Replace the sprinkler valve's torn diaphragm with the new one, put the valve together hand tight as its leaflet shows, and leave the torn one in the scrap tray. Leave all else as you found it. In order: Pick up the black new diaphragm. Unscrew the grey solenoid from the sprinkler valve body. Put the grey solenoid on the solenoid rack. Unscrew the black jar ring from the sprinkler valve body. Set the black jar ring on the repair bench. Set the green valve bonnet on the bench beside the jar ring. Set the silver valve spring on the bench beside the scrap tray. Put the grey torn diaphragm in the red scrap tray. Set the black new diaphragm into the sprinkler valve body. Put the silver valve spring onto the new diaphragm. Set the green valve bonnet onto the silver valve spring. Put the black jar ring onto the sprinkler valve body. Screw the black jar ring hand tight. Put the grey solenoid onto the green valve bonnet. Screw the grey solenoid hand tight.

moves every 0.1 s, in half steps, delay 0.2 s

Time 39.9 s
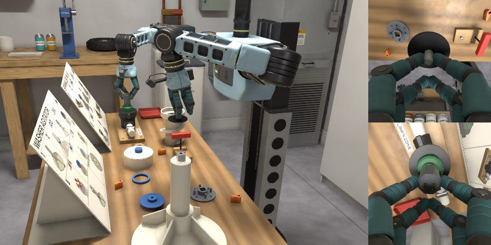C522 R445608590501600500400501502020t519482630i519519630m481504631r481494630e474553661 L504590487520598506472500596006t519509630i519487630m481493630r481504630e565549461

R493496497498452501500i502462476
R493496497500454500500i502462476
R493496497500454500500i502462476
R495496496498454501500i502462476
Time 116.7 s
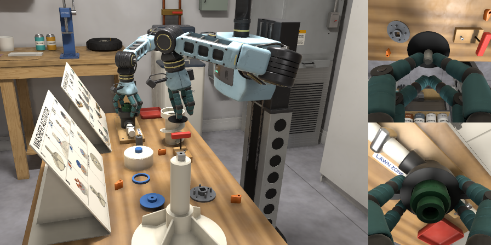C522 R445625585500600501408500540063t519462631i519541631m481540631r481462631e472558656 L504590487519598506472500596007t519509630i519486631m481493630r481504630e565549461

R497498499498408501500i502450482m502450481r502548481
R497498499500408500500i502450482m502450481r502548481
R497498499500406500500i502450482m502450481r502548481
R497498499499406498500i502450482m502451481r502548481
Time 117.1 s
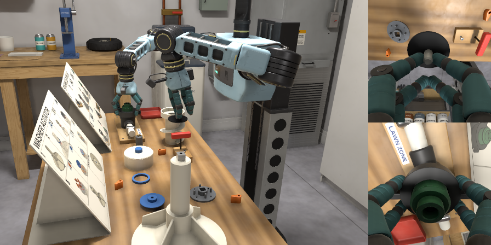C522 R445624585500600501401500487063t519462631i519541631m481540631r481462631e472559656 L504590487520598506472500596007t519509630i519486631m481493630r481504630e565549461

R499496498499410498500i502450482m502451481r502548481e500498500
R500496500499422498500i502450482m502451481r502548481
R500496500500440500500i502450482m502451481r502548481
R500496500500462500500i502450482m502451481r502548481
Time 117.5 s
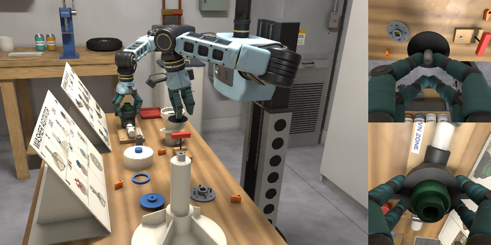C522 R445624585500600500421500438063t519462631i519541631m481540631r481462631e472559656 L504590487520598506472500596007t519509630i519486631m481493630r481504630e565548461

Ri502450482m502450481r502548481
Ri502450482m502450481r502548481
Ri502450482m502450481r502548481
Ri502450482m502451481r502548481
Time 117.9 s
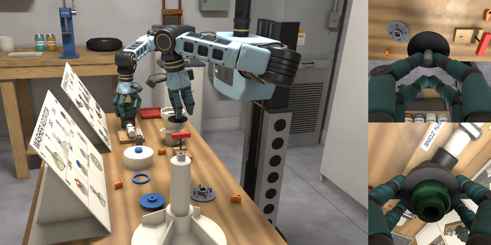C522 R445624585500600500437500423063t519462631i519541631m481540631r481462631e472559656 L504590487520598506472500596007t519509630i519486631m481493630r481504630e565548461

Ri502450482m502451481r502548481
Ri502450482m502451481r502548481
Ri502450482m502450481r502548481
Ri502450481m502450480r502548481
Ri502450481m502450480r502548481
Ri502450481m502451480r502548481
Ri502450482m502451481r502548481
Rt499517498i501473495m501473495r501526495
Rt500501500i500500499m500500501r500501500
Rt500498500i500502500m500502500r500498500
R502498499t500496500i500504500m500504500r500496500
Rt500490500i500510501m500510500r500490500
Rt499477499i500522500m500522499r500476499
Rt499477499i500521500m500522499r500473498
Rt499485500r500483499
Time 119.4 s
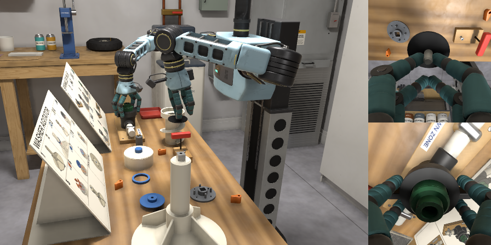C522 R445624584500600500437500422079t520453631i519548631m481547632r481454632e472559656 L504590487520598506472500596007t519509630i519486631m481493630r481504630e565548461

hold
Ri500501500m500502500
R501498502500510500500t500501500
R501498502500528500500r500501500
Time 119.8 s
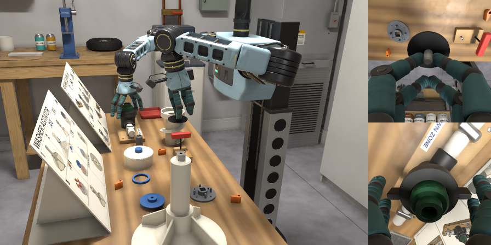C522 R445624584500600500437500423112t518433631i519566631m481566631r481433631e472559656 L504590487520598506472500596007t519509630i519486631m481493630r481504630e565548461

R501498502500554500500
R502500503500580500500
R502500503500600500500
R502500503500610500500e499494496
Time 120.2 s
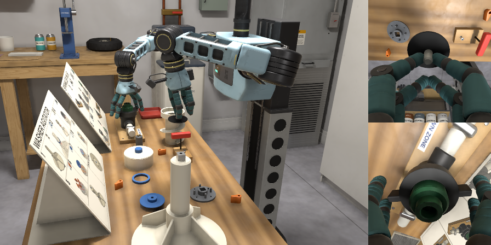C522 R445624584500600500423500436112t518434631i519566631m481566631r481434631e472559656 L504590487520598506472500596007t519509630i519486631m481493630r481504630e565548461

R501500502500612500500
R501498502500612500500
R501498502501612502500
R502498503501612502500
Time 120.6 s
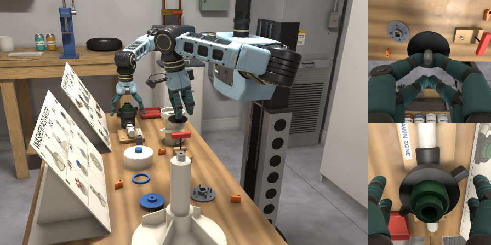C522 R445624585501600501400501494112t518434631i519566631m481566631r481434631e472559656 L504590487520598506472500596007t519509630i519486631m481493630r481504630e565549461

R502500503499612503500
R502500503498612501500
R501500502498614501500
R501500502500614500500e499494496
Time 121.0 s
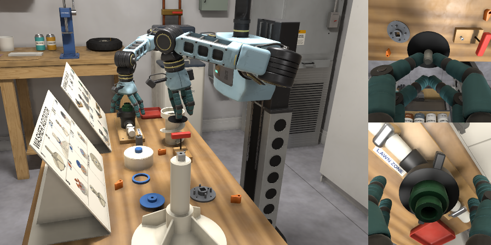C522 R445624585500600501418500557112t518434631i519566631m481566631r481434631e472558656 L504590487520598506472500596007t519509630i519486631m481493630r481504630e565549461

R501500502500612500500
R503500501500612500500
R503498501500612500500
R501498502500612500500
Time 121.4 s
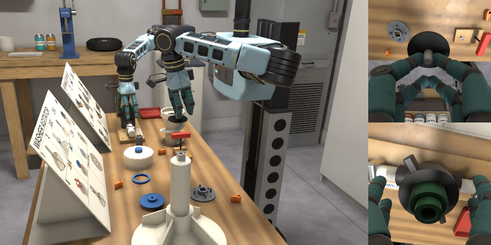C522 R445624585500600500463500593112t518434631i519566631m481566631r481434631e472558656 L504590487520598506472500596007t519509630i519486631m481493630r481504630e565548461

R501498502500612500500
R501500502500614500500
R501500502501614502500e501492497
R501500502501612502500
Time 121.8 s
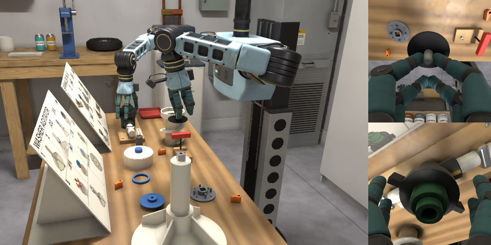C522 R445624585501600500536500593112t518434631i519566631m481566631r481434631e472557656 L504590487520598506472500596007t519509630i519486631m481493630r481504630e565548461

R501498502500612500500
R503498501500612500500
R502498503500612500500
R502500503500612500500
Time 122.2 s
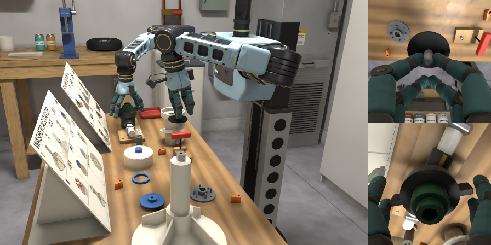C522 R445624585500600500586500551112t518434631i519566631m481566631r481434631e472556655 L504590487520598506472500596007t519509630i519486631m481493630r481504630e565548461

R502500503500612500500e501492497
R501500502500614500500
R501498502500612500500
R501498502500612500500
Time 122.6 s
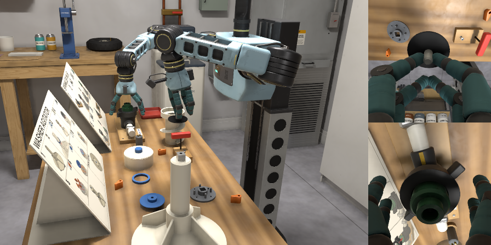C522 R445625585500600500599500487112t518434631i519566631m481566631r481434631e472555655 L504590487520598506472500596007t519509630i519486631m481493630r481504630e565549461

R501498502500612500500
R501500502500614500500
R503500501500604500500 Lt500495498
R503500501500584500500
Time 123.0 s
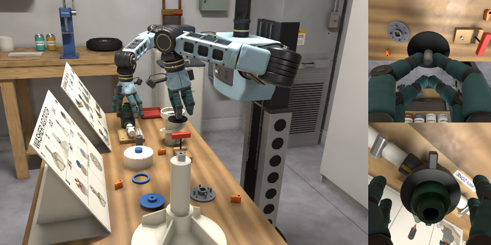C522 R445624585500600500570500429112t518434631i519566631m481566631r481434631e472555655 L504590487520598506472500596007t519509630i519486631m481493630r481504630e565549461

R501498502500558500500
hold
Re501492497
hold
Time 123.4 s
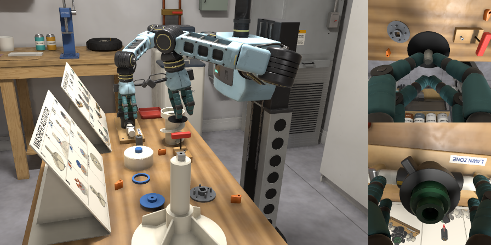C522 R445624585500600500530500405112t518434631i519566631m481566631r481434631e472554655 L504590487520598506472500596007t519510630i519486631m481493630r481504630e565549461

hold
R503500501500500500500
hold
hold
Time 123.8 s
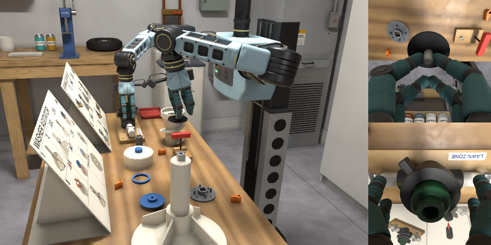C522 R445624585500600500527500404112t518434631i519566631m481566631r481434631e472553655 L504590487520598506472500596007t519510630i519486631m481493630r481504630e565548461

Rt500505500i500495500m500495500r500506500
hold
Rt500505500i500495500m500495500r500506500
Rt500505500i500496500m500495500r500505500
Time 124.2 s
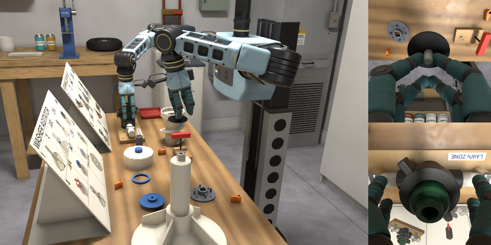C522 R445624585500600500527500404108t518438631i519562631m481563631r481438631e472553654 L504590487520598506472500596007t519510630i519486631m481493630r481504630e565548461

Rt500505500i500496500m500495500r500506500
Rt500505500i500496500m500495500r500505500
Rt500505500i500496500m500495500r500505500
Rt500505500i500496500m500495500r500505500
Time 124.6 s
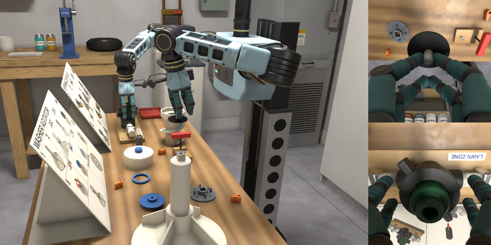C522 R445624585500600500527500404097t518444631i519558631m481557631r481445631e472553654 L504590487520598506472500596007t519510630i519486631m481493630r481504630e565548461

Rt500505500i500496500m500495500r500505500
Rt500505500i500496500m500495500r500505500
Rt500505500i500496500m500495500r500505500
Rt500505500i500496500m500495500r500505500
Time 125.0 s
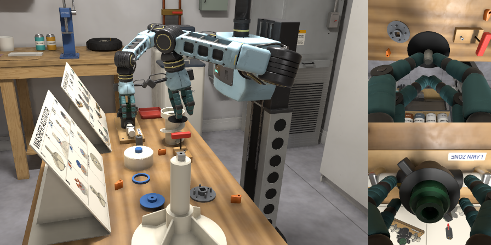C522 R445624585500600500527500404086t519450631i519553631m481551631r481450631e472553654 L504590487520598506472500596007t519510630i519486631m481493630r481504630e565548461

Rt500505500i500496500m500495500r500505500
Rt500505500i500496500m500495500r500505500
Rt500505500i500496500m500495500r500505500
Rt500505500i500496500m500495500r500505500
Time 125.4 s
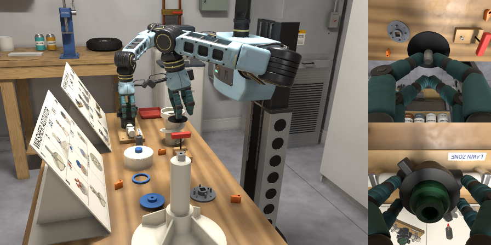C522 R445624585500600500527500404076t519456631i519549631m481546631r481456631e472553654 L504590487520598506472500596007t519510630i519486631m481493630r481504630e565548461

Rt500499500i500496500m500495500r500505500
Rt500499500i500496500m500499500r500501500
Ri500496500
Ri500496500
Ri500496500
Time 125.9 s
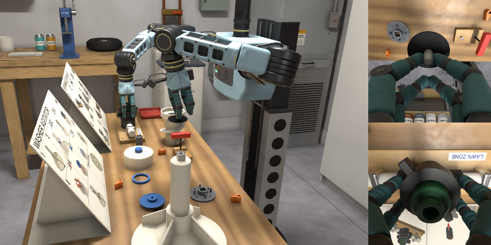C522 R445624585500600500527500404070t519457631i519543631m481543631r481458631e472553654 L504590487520598506472500596007t519510630i519486631m481493630r481504630e565548461

Rt500512499i500483498m500481498r500519498
Rt500526495i500464492m500462491r500538491
Rt500535491i500450483m500450482r500551481
hold
hold
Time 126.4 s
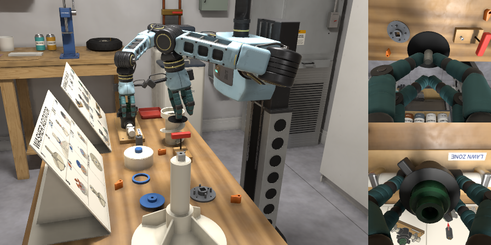C522 R445625585500600500527500404064t519461630i519541631m481540631r481461631e472553654 L504590487520598506472500596007t519510630i519486631m481493630r481504630e565548461

Ri500450482
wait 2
R501498502500486500500
R501498502500470500500
R501498502500446500500
R502498503500426500500
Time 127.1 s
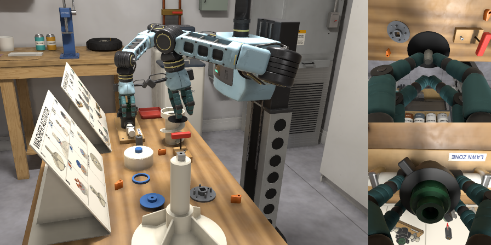C522 R445625585500600500534500406064t520461630i519541631m481540631r481461631e472554655 L504590487520598506472500596007t519510630i519486631m481493630r481504630e565548461

R502498503500414500500
R501498502500410500500
R501498502500410500500
R501498502500410500500
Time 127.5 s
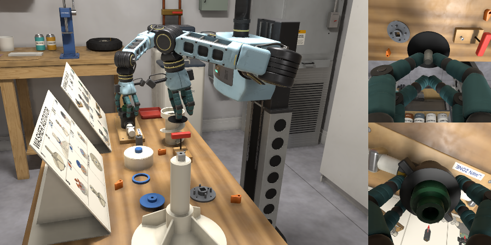C522 R445625585500600500572500431063t520461630i519541631m481540631r481461631e472555655 L504590487520598506472500596007t519510630i519486631m481493630r481504630e565548461

R502498503500410500500
R502496503500410500500
R502496503500410500500
R501496502500410500500
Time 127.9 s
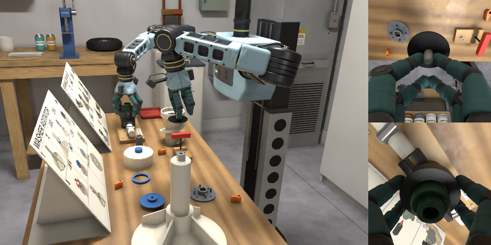C522 R445624585500600500596500470063t520461630i519541631m481540631r481461631e472555655 L504590487520598506472500596007t519510630i519486631m481493630r481504630e565548461

R502496503500410500500e499498496
R501496504500410500500
R501496504500410500500
R501496504500410500500
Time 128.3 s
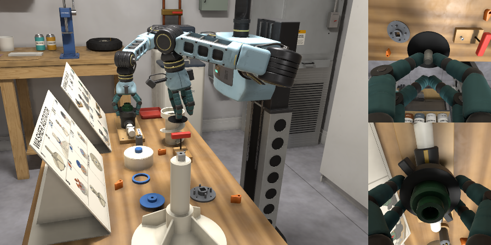C522 R445624585500600500596500529063t520461630i519541631m481540631r481461631e472556655 L504590487520598506472500596007t519510630i519486631m481493630r481504630e565549461

R501496504500410500500
R499496503500410500500
R499496503500410500500
R499496503500410500500
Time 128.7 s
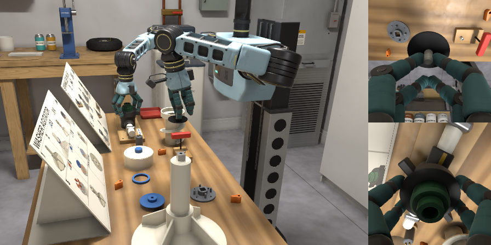C522 R445624585500600500572500569063t520461630i519541631m481540631r481461631e472557655 L504590487520598506472500596007t519510630i519486631m481493630r481504630e565549461

R499496503500410500500
R498496504500410500500
R498496504500410500500e500498500
R498496504500410500500t499531493i501451483m501451482r501548482
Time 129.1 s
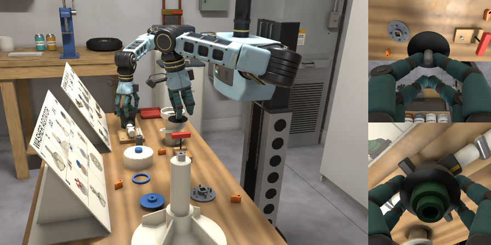C522 R445624585501600500521500598063t520461630i519541631m481540631r481461631e472558655 L504590487520598506472500596007t519510630i519486631m481493630r481504630e565549461

R498496504500410500500i501451483m501451482r501548482
R498496504500410500500i501451482m501451481r501548481
R497496502500410500500i501451482m501451481r501548481
R498496501498410501500i501451482m501451481r501548481
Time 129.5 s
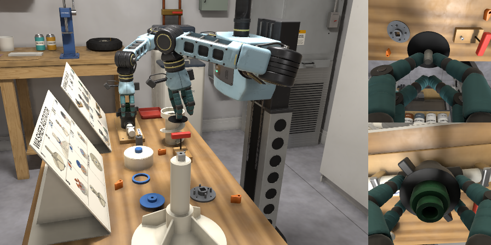C522 R445624585501600500474500597063t520461630i519541631m481540631r481461631e472558655 L504590487520598506472500596007t519510630i519486631m481493630r481504630e565548461

R498496501498410501500i501451482m501451481r501548481
R498496501498410501500i501451483m501451482r501548482
R498496501500410500500i501451482m501451481r501548481
R498496501500410500500i502451482m502451481r501548481
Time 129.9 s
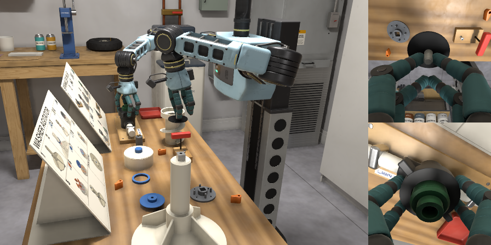C522 R445624585500600500429500570063t520461630i519541631m481539631r481461631e472558656 L504590487520598506472500596007t519510630i519486631m481493630r481504630e565548461

R498496501500410500500i502451482m502451481r502548481e499496496
R498496501500410500500i502451482m502451481r502548481
R498496501500410500500i502451482m502451481r502548481
R498496501500410500500i502451482m502452481r502548481
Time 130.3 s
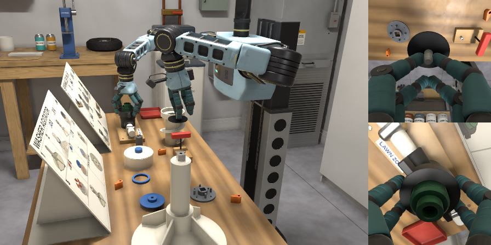C522 R445624585500600501402500518063t520461630i519541631m481539631r481461631e472559656 L504590487520598506472500596007t519510630i519486631m481493630r481504630e565548461

R498496501500410500500i502451482m502452481r502548481
R498496501499410498500i502451482m502452481r502548481
R498496501499410498500i502451482m502452481r502548481
R501496502500412500500i502451483m502452482r502548482
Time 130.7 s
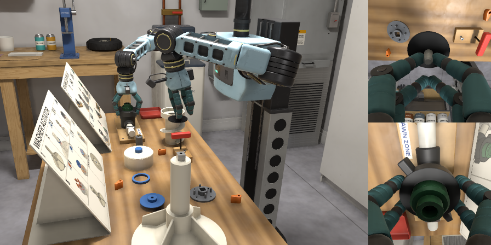C522 R445624585500600501406500466063t520461630i519541631m481539631r481461631e472559656 L504590487520598506472500596007t519510630i519486631m481493630r481504630e565548461

R501496502500426500500i502451483m502452482r502549481
R500496500500442500500i502451482m502452481r502548481
R500496500500464500500i502451482m502452481r502548481
Ri502451482m502452481r502548481
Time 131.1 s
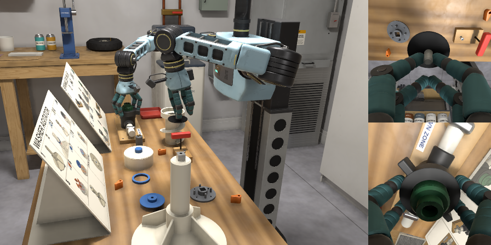C522 R445624585500600500431500428063t520461630i519541631m481539631r481461631e472560656 L504590487520598506472500596007t519510630i519486631m481493630r481504630e565548461

Ri502451483m502452482r502548481
Ri502451483m502452482r502548481
Ri502451483m502452482r502548481
Ri502451482m502452481r502548481
Ri502451482m502452481r502548481
Ri502451483m502452482r502548481
Ri502451483m502452482r502548481
Ri502451483m502452482r502548481
Ri503451483m503452482r502548481
Ri503451483m503452482r503548481
R501498502500500500500i503451483m503452482r503548481
Ri503451483m503452482r503548481
Ri503451483m503452482r503548481
Ri503451483m503452482r503548481
